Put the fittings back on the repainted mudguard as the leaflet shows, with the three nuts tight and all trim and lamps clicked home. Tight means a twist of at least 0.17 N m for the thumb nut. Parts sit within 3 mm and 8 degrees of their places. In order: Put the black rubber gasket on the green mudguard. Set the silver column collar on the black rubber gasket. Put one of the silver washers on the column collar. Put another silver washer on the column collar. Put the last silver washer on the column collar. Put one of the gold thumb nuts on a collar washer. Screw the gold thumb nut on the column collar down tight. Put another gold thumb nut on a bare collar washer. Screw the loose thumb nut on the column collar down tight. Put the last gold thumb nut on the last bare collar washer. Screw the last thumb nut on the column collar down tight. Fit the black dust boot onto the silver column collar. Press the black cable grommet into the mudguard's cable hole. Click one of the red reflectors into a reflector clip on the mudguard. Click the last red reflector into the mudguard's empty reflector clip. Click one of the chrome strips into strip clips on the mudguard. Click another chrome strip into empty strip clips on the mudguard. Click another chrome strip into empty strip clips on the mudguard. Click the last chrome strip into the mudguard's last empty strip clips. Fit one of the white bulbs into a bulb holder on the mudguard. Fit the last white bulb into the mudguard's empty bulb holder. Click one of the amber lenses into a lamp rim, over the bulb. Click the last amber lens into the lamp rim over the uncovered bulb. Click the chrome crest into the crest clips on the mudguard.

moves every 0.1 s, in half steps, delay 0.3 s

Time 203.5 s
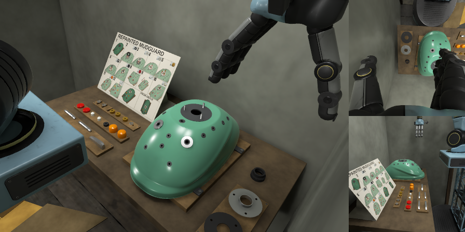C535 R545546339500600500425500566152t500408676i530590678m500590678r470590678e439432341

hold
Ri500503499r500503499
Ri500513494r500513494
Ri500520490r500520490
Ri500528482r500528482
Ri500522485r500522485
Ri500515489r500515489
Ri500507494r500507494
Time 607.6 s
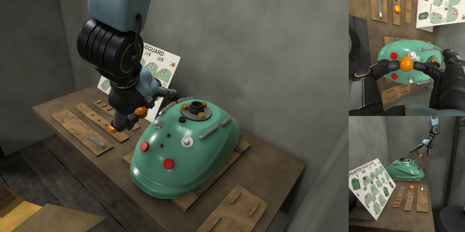C535 R487594384511583555558450564029t500472657i530598676m500524660r470602674e495423350

R589534469
R575546489502500500500
R558552509
R531548520500500498500
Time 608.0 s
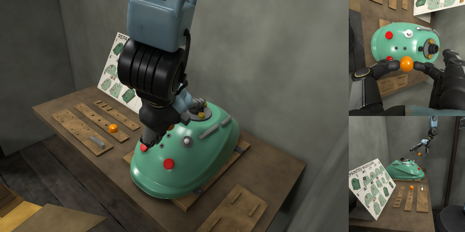C535 R507596373511580558557447563029t500472657i530598676m500524660r470602674e500424330

R513536520
R503518514
hold
R500498500
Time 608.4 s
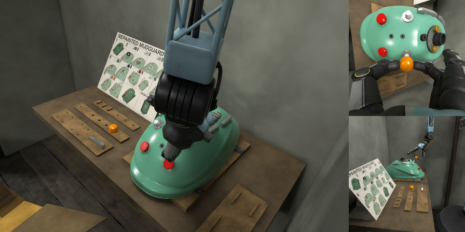C535 R517607375511580559557446563029t500472657i530598676m500524660r470602674e507435327

hold
hold
hold
hold
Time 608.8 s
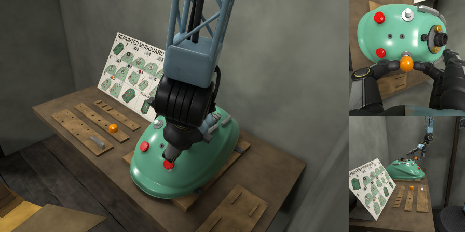C535 R518608376512580559556446562029t500472657i530598676m500524660r470602674e508437329

R498500500t500504499i500500499m500492496
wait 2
Ri500497501m500493497
hold
R501506504
R503518512
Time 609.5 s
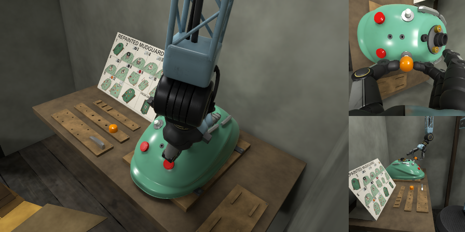C535 R517608376512580559556446562029t500472657i530598675m500524659r470602674e508437329

R504524516
R504520516
R503512512
R500512508
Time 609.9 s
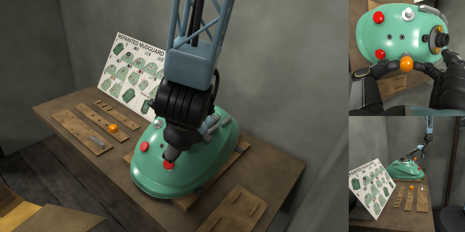C535 R518610377511580559556446563029t500472657i530595676m500524659r470602674e509439330

R502512508
R501508506
R501504504
R500504502
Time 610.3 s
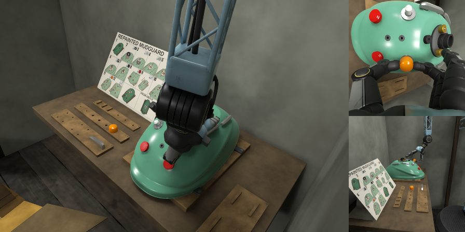C535 R518614380511580559556446563029t500472657i530595676m500524659r470602674e510442332

hold
R500502502
hold
hold
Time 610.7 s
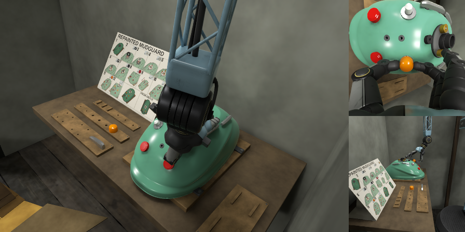C535 R518615381512580559556446562029t500472657i530595676m500524659r470602674e510444333

R498496498
R497490495t500503500m500495498
R495484489t500502500i500501500r500507496
R495478487i500503499m500496498r500508495
R496474482i500505498r500509494
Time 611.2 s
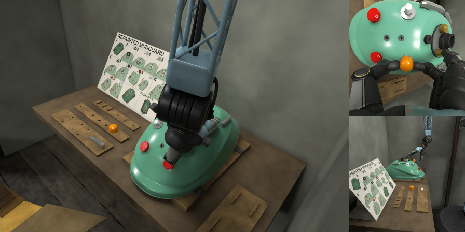C535 R518614380512580559556446563029t500472658i530595676m500524660r470602674e510443333

R496478484t500503499i500506497m500498500r500507495
R498488492t500502499i500507496m500499501r500506495
Ri500507496m500499501r500507495
Rt500502501i500524484m500499502r500517486
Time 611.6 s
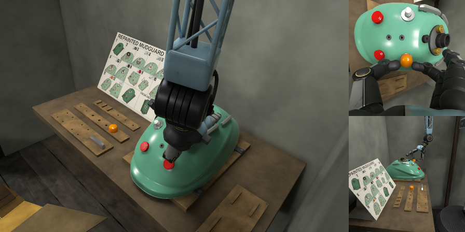C535 R518610377512580559556446562024t500473658i530598675m500521658r470607671e509439331

Rt500504501m500497502
Rt500505501m500496501
Rt500505500m500495500
Rt500505500m500494500
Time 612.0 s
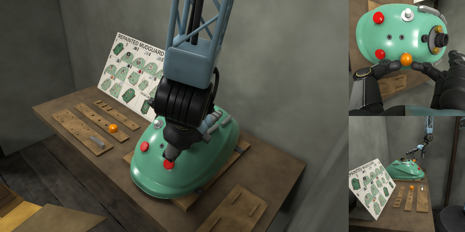C535 R517609377512580559556446562021t500475658i530615665m500520660r470614666e508438330

Rt500504500m500495500
Rt500504500m500495500
Rt500504500m500495500
Rt500504500m500495500
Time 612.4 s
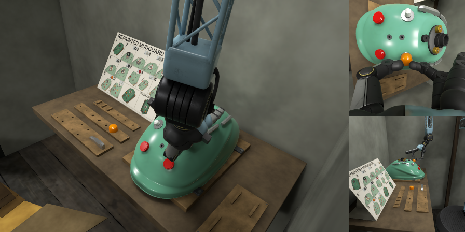C535 R517609377512580559556446562010t500481658i530623659m500514660r470619662e508438330

R498498500t500500499i500502498m500504500r500505496
R492490502498500500500t500495499m500509499
R483482506497502503500t500491500m500513500r500505496
R464478523493504506500t500489500i500503497m500513500r500504496
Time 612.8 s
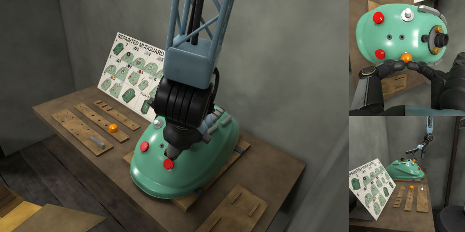C535 R517609377512580559556446562001t500485659i530623659m500509660r470619662e508438330

R448478541489506507500t500488500m500513500
R433480558485508507500t500488500m500512500
R426484570483510508500t500491500r500501499
R422492571482510510500
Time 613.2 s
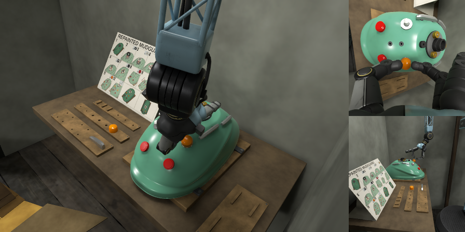C535 R512605380511583555559450563023t500476658i530623659m500522660r470624658e506434333

R423498569482510510500e445478601
R429506567483510508500
R434512568483510506500
R430524571483510506500e439508602
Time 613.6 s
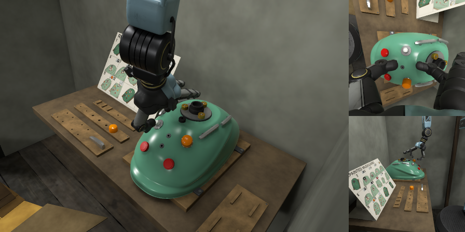C535 R496603394508589544567462564042t500466658i530623659m500532660r470625657e495426354

R427534574483510506500e447522592
R428542572483510506500e451532589
R433548567483510506500e445538593
R436552562483510506500e432542598
